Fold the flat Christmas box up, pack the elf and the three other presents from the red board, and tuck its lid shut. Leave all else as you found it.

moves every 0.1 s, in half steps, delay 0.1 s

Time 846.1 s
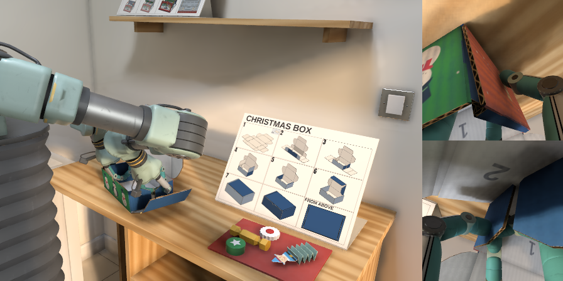C518 R468623498541581543429499570000t500490632i505505633m495505632e488555423 L428628533530589534436493577007t500518645i500496643m488495641e347560538

L509462496494488485500m501500500
L504448502490482477500t500504500i506497500m496497501
L490446510488478474500t500504499i510495501m495496502
L478450521489480476500t500514500i522490503m485490504
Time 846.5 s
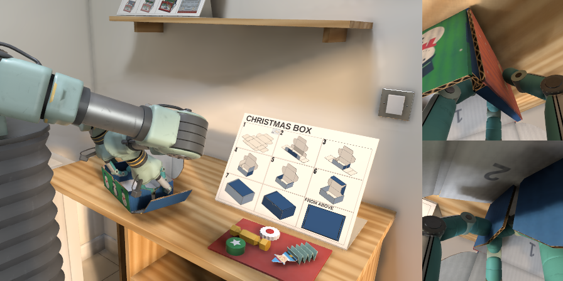C518 R468623498541581543429499570000t500490632i505505633m495505632e488555422 L429621533537587532429504571016t500523646i506493643m485493642e343559539

L473458528492484479500t500520501i527487503m479486504
L480472523t500514501i523489502m477488503
L488484514498494494500m480492501
Lm494497500
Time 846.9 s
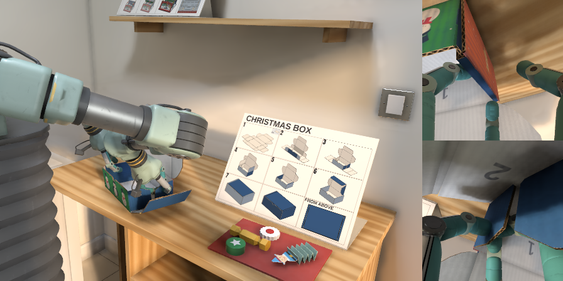C518 R468623498541581543429499570000t500490632i505505633m495505632e488555422 L426616537543585532425513565066t500541647i532481647m461478646e335557541

Lm503502500
L500498497m506503500
Li501500500
L501504504503506500500
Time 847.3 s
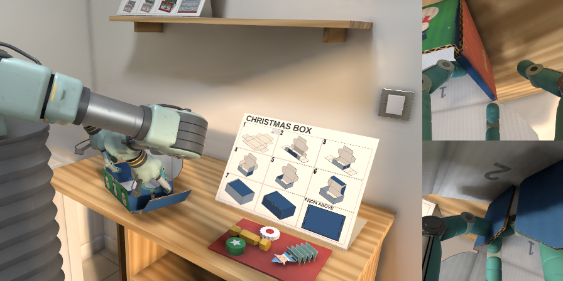C518 R468623498541581543429499570000t500490632i505505633m495505632e488555423 L426615537543585532425513565066t500541647i534480647m463479646e335557541

L503512510505512504500t500496500i496503500m503502500
L501516514509522506500t500495500m504502500
L498514514512526509500t500495500i496503500m504502500
L497508510510522507500t500495500i501500500m504502500
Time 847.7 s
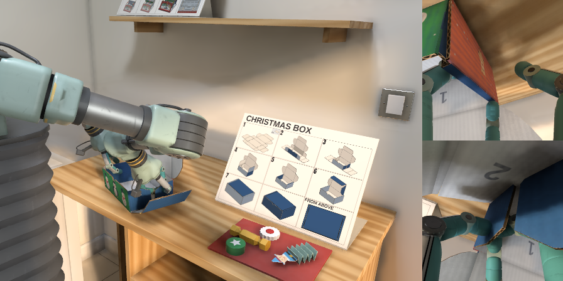C518 R468623498541581543429499570000t500490632i505505633m495505632e488555423 L426618539544584531430510571060t500537647i532480647m466481646e335558541

Rt500515488i481488480m519487480 L495506506508512507500t500495500i501502500m504502500
R498506494t500505496i493495494m508495494 L495512506506510505500t500495500
R497504492t500499500i501500500m500500501 L494516509508512507500t500495500i501504500
R494502492t500498500i502501500m498501500 L494520509508512507500t500495500
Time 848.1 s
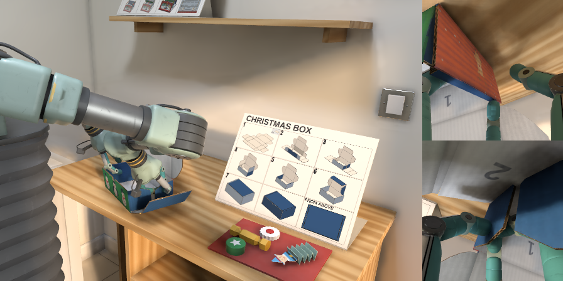C518 R468623498541581543429499570000t500490632i506505633m495505633e488555423 L427617539545584531437505577057t500531647i533476647m466482646e334557541

R495492494t500499500i500500499m500500499 L493524508t500495500i502505500
R498454494t500498500i500500499m499500499 L494526505t500495500m501498501
R502408493500500503500t500496500i503502500m496502500 L494528502t500495500m501498501
R509376486508500517500t500486501i511506500m488506500 Lt500495500m501496501
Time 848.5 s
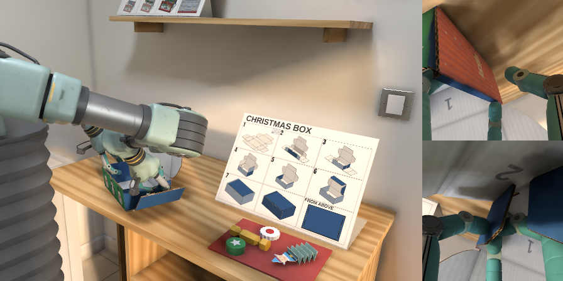C518 R467619497541581542429500570005t500488633i508506633m493506633e488554423 L426618540546583532440503580054t500524647i533476647m463483645e333557541

R516374471516500535500t500490500i512505500m488505500 Lt500495500m501497501
R528402437526500551500 L497514502t500495500i502503500m501496502
R538434404531500562500 L497508500t500495500m501497502
R546462375534500565500 L497504500t500495500m501497502
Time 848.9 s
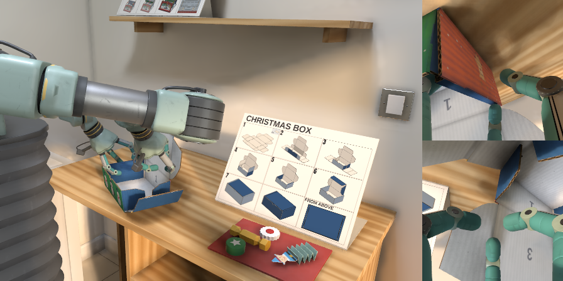C518 R470600491524583550431478569029t500477633i519511633m482511633e496542410 L426619540546583531440503580052t500518647i533476647m460481645e333557541

R548478367535500566500 Lt500495500m501497501
R544496379532500559500 Lt500495500
R540512397530500553500 Lt500495500
R535526416526500545500 L497506500t500495500
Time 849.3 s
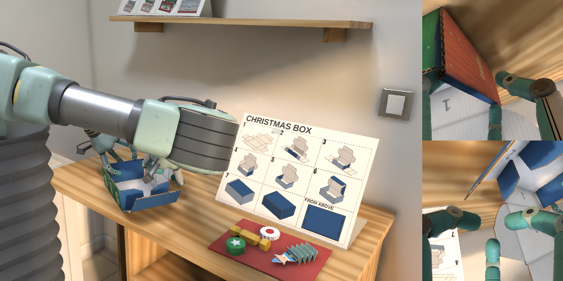C518 R477597470494576565446443562030t500477633i520512633m481511633e498539369 L426619540545583532440502580048t500511647i534477647m459481646e333557541

R532536436522500539500e473498420 Lt500495500
R528544454518502531500e478514451 Lt500495500
R526548465515500526500e482530469 Lt500493495i489509497m513503499
R524550469512500523500e482542479 Lt500483488i474518490m529512493
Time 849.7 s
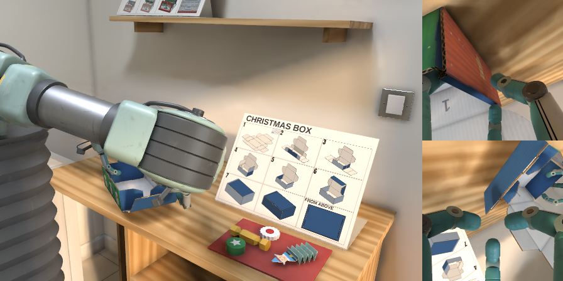C518 R482605459477563574464424553030t500477633i520512633m481511633e492539351 L426619541545584532440502580042t500504646i533478647m459481646e333557541

R518538477510500517500 Lt500476480i462525478m542520482
Lt500479482i468521479m543520479
R499504496 Lt500475481i474522482m543519479
Lt500473479i481525485m531510487
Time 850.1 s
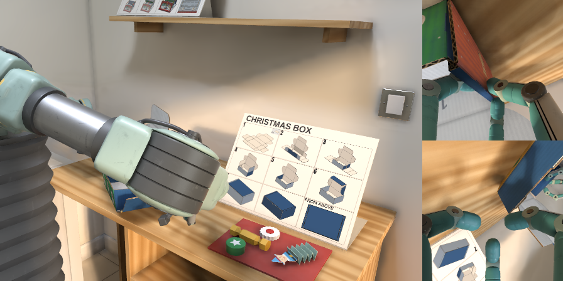C518 R485610456473558577470419550030t500477633i520512633m481511633e490544348 L426619540545583532440502580008t500498641i511480640m489498635e333557541

Lt500475483i485530487m515504495
Lt499475482i485532486m515505493
Rt500497503i503502503m496502503 Lt499475480i485533484
Rt500483512i516509512m483509512 Lt498474478i486534483m516505490
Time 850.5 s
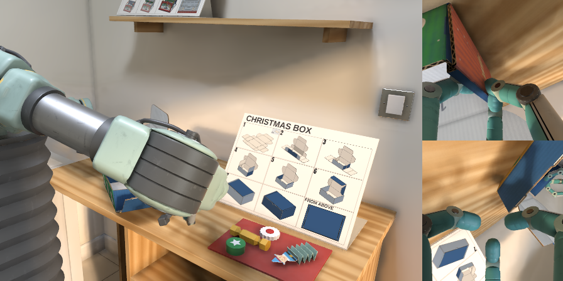C518 R485610456473558577469419550030t500477633i520512633m481512633e490544348 L426618541544584531440502580009t500497643i511479642m489498638e333556541

Rt500461516i534520516m465520516 Lt498474477i486535483
Rt500452510i542524510m458524510 Lt498474477i487535483
Rt500465502i534520501m466520501 Lt497474477i487536483
Rt500479497m481511497 Lt497474477i488537484
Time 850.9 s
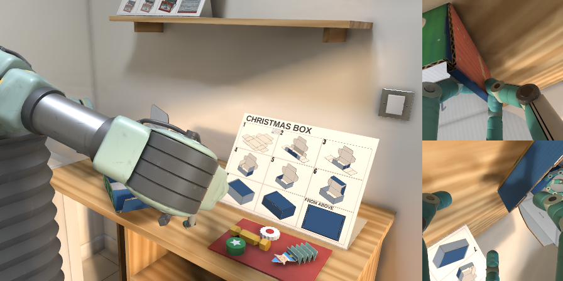C518 R485610456473558577469419550120t500432649i559534650m441534649e490544348 L426618541544584531440502580009t500496643i511479642m489498638e333556542

Lt496474477i489537484
Lt496474477i490538484
Rt500501500i500499499m501499500 Lt496474476
Rt500508500i492495499m509495500 L499506498t495473476i491539484
R498500501t500513500i491494500m510494500 L499502498t495473476i492540484
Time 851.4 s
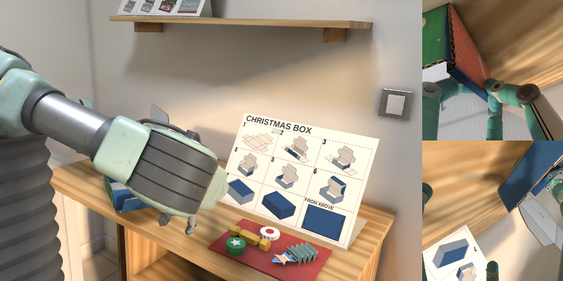C518 R485610456473558577469419550142t500420647i569540647m431540647e490544348 L426618541544584531440502580010t500496643i511479642m489498638e333556542

Rt500511500i490495500m509495500 L496500495501498502500t495473476i493540485
R497502500t500508500i490494500m509495500 L494500492501494502500t494473476i493541485
R497502500t500505500i490495500m509495500 L490500487501488502500t494473476i494541485
Rt500504500i491494500m509495500 L487500482501484502500t494473475
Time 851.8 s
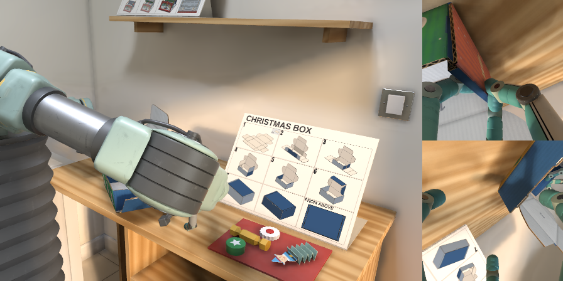C518 R485610456473558577470419550111t500435647i554531647m445531647e490544348 L426618540543584532437502578010t500496643i512479642m489497638e334556541

R501500504500498500500t500505500i490494500m509495500 L483500478501478502500t494473475
R506500511500492500500t500507500i490494500m509495500 L482500476501476502500t494473475
R510500517500488500500t500508500i490494500m509495500 L481502474501474502500t493473475i494540485
R512500519500486500500t500509500i492495500m510494500 L479502476501474502500t493473475
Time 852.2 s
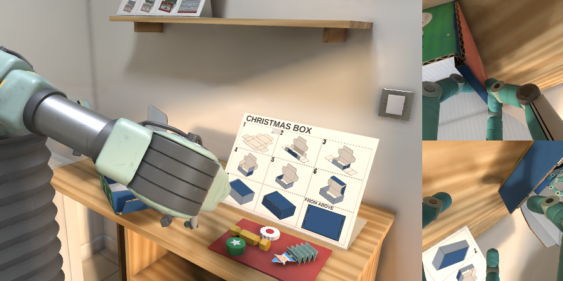C518 R485611457471558576468419549092t500441647i544525647m455526647e490545349 L423618537539584537429502570010t500496643i512479642m489497638e335558541

R513498520502488499500t500509500i496498500m504498500 L479502476501472502500t493473475e525510494
R512498519502488499500t500508500i497499500m504498500 L479502476501472502500t493473475i494540486
R512498519500486500500t500509500i498499500 L482502479501474502500t492473475
R512500519500486500500t500505499i491495498m510494498 L484502482501480502500t492473475i494539486
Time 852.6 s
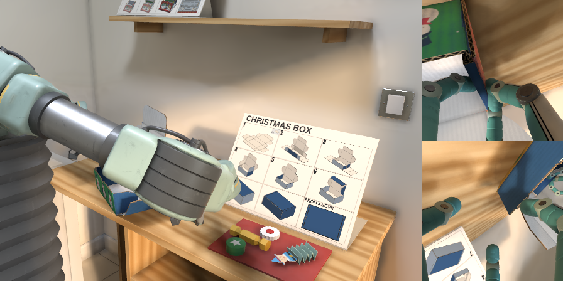C518 R488611460465557574465419546075t500452647i538522647m461522647e491548353 L420618534533585542419502558010t500496643i513480642m489497638e338560540

R510500520500486500500t500501500i499499500m501499500 L488506487501486502500t492473475
R510500520500488500500t500502500 L491512492t492473474
R508498514500490500500 L494514495t492473475
Ri502501500 Lt492473475
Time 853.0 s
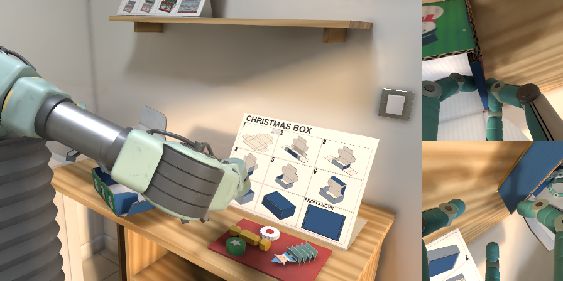C518 R490612464458557571461418543068t500457647i536521647m464521647e493552360 L419618532530584545414503551009t500497643i513480642m489497638e340561539

R500498503 Lt492473474
Lt492473474
Lt492473474
Lt492473475
Lt492473475
Lt492473474
R496496501 Lt492473474
Lt492473475
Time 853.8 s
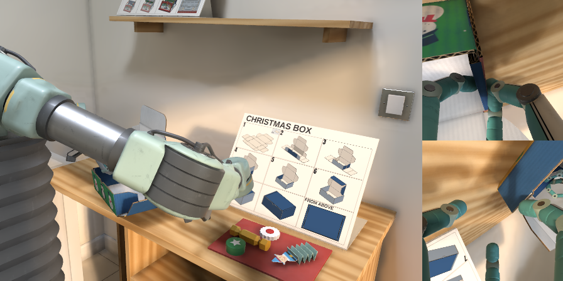C518 R490612464458557571461418542069t500458647i537521647m463521647e493552361 L419618532530584545414503551009t500497643i513480642m489498638e340561539

Lt492473475
Lt492473475
Lt492473475
Lt492473475
R490500497 Lt492473475
R465510486 Lt492473475
R438518474 Lt492473475
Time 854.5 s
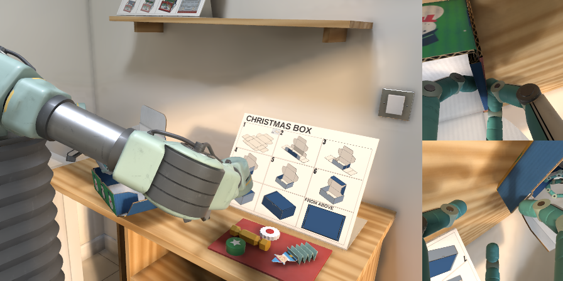C518 R490612464458557571461418542069t500458647i537521647m463521647e493552361 L419618532530584545414503551009t500497643i513480642m489498638e340561539

R422524466e490494467 Lt492473474
R418526467500502500500 L495512496502500503500t492473474
R422532476 Lt492473475
R427534490 Lt492473475
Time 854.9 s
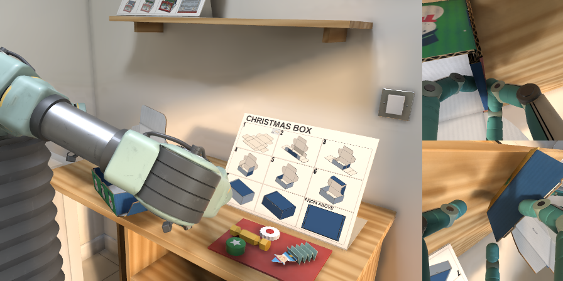C518 R477616459458557571461419543069t500458647i537521647m463521647e491551355 L419618532530584545414503551009t500497643i513480642m489498638e340561539

R441518514501498502500 Lt492473475
R452498536505498504500 Lt492473475
R460482550506496505500 Lt492473475
R462478556506496505500 Lt492473474
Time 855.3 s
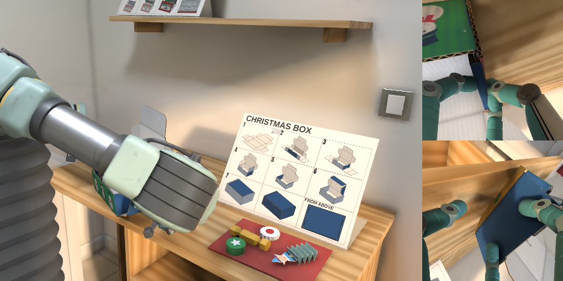C518 R467619461457555571462417541069t500458647i537521647m463521647e490554356 L419618532530584545414503551009t500497643i513480642m489498638e340561539

R458476561505496506500m500501499 Lt492473474
R454476565505496506500 Lt492473475
R452476566505498506500e511512562 Lt492473475
R454476565506498505500m500501500e510510560 Lt492473475
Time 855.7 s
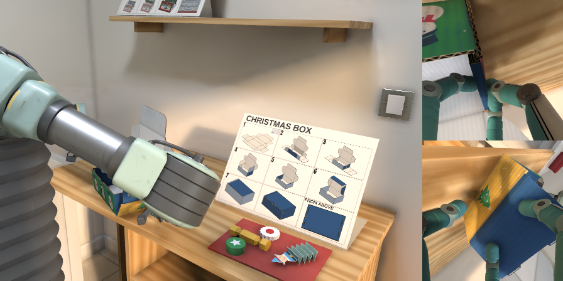C518 R460615473453551572465414537069t500458647i537521647m463521646e492558366 L419618532530584545414503551009t500497643i513480642m489498638e340561539

R459478558505498504500 Lt492473475
R464480555505496504500 Lt492473475
R466480551 Lt492473475
R468482544502498503500i500501500 Lt492473475
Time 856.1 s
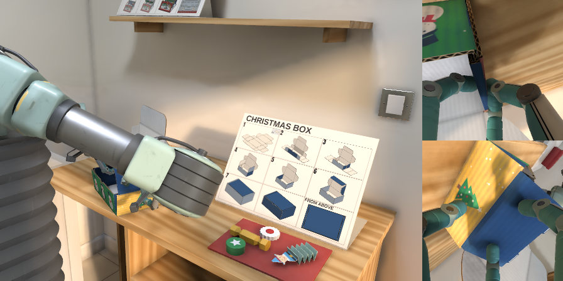C518 R454612482451548573466412534069t500458647i537521647m463522646e493558373 L419618532530584545414503551009t500497643i513480642m489498638e340561539

R477486530 Lt492473475
Lt492473475
Lt492473475
Lt492473475
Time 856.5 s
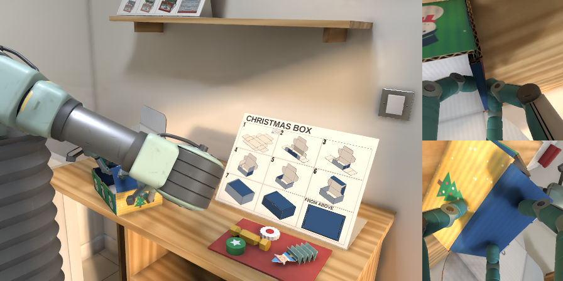C518 R451610487450547573467412534069t500458647i537521646m463522646e494559379 L419618532530584545414503551009t500497643i513480642m489498638e340561539

Lt492473475
R497500502498500497500 Lt492473475
R494502505490502490500 Lt492473475
R492502506482504483500 Lt492473475
R490502507477506480500 Lt492473475
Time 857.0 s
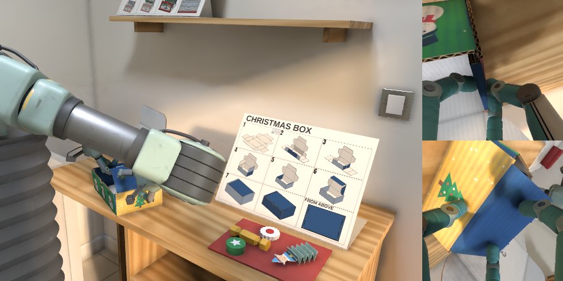C518 R450611487452550572464414536069t500458647i536522646m463522646e494557380 L419618532530584545414503551009t500497643i513480642m489498638e340561539

R489502508477506480500 Lt492473475
R488506511476506478500 Lt492473475
R490508513475508476500i502500501 Lt492473475
R490508510475512474500 Lt492473475
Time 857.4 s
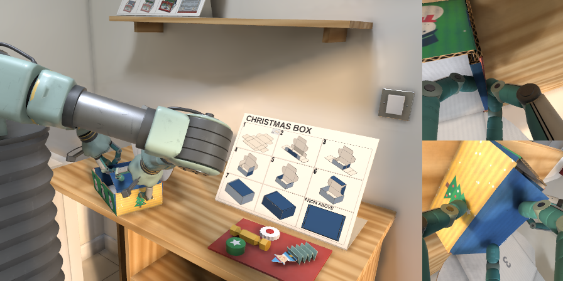C518 R449612488461565565456424548069t500458647i536522646m463522646e498548388 L419618532530584545414503551009t500497643i513480642m489498638e340561539

R490506510480520470500 Lt492473475
R489506508486524468500 Lt492473475
R490506510488528467500 Lt492473475
R492506509488528467500i501499500 Lt492473475
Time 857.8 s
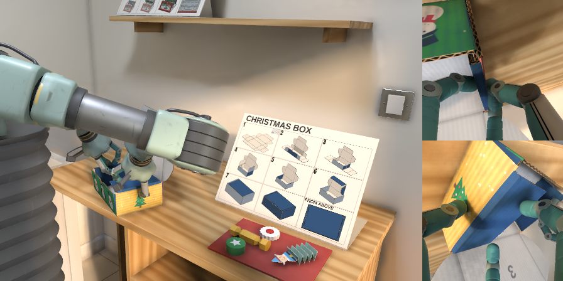C518 R448614489482578560450440563070t500458647i537523647m463522646e496552397 L419618532530584545414503551009t500497643i513480642m489498638e340561539

R493508510488528467500i501498500 Lt492473475
R494508509487528470500 Lt492473475
R494508509487528470500 Lt492473475
R495506506487530470500i500498500 Lt492473475
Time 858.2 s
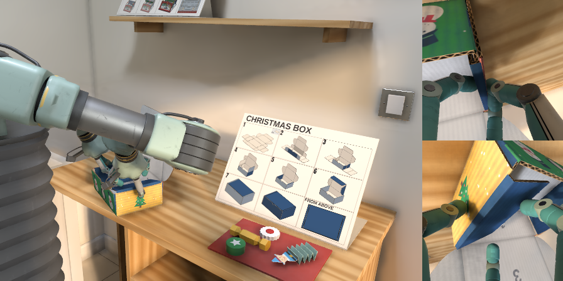C518 R448615491503583556451452573070t500458647i538522647m463522646e493555405 L419618532530584545414503551009t500497643i513480642m489498638e340561539

R496506508487530470500i499498500 Lt492473475
R496506508486530471500 Lt492473475
R499508508486530471500i499498500 Lt492473475
R500508507481518474500i499498500m500499501 Lt492473475
